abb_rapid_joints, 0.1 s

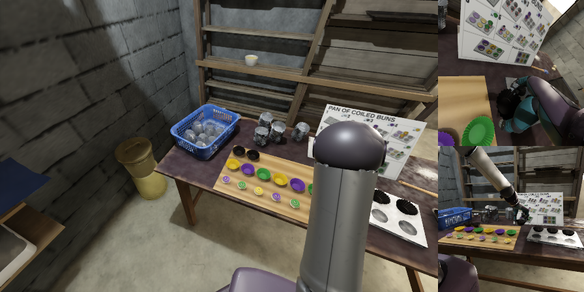R joints -13 42 -31 96 -3 16 40, 617 -143 99, 0 0 -100, 73 -68 0, 66, tips 14 5 124, 24 86 125, 6 85 125, -10 41 61, -21 40 55. Torso joints 705. Camera 19 184 744, 66 26 -70, 36 -93 0
MoveAbsJ [-13.3,41.8,-31.5,95.8,-3.1,16.0,40.4], vmax, fine, tool0;
g_MoveTo 65.7;
Set_thumb [14.1,4.7,123.9];
Set_index [23.7,85.7,125.2];
Set_middle [6.0,85.1,125.3];
Set_ring [-9.6,41.0,60.6];
Set_little [-21.2,40.1,55.0];
Set_torso [705.4];

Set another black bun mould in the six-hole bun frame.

MoveAbsJ [-6.0,41.9,-30.7,95.6,-2.6,14.9,37.9], vmax, fine, tool0;
g_MoveTo 50.8;
Set_thumb [14.1,8.8,124.1];
Set_index [23.9,83.7,125.3];
Set_middle [6.0,84.0,124.4];
Set_ring [-9.7,41.1,60.2];
Set_little [-20.9,40.1,55.0];
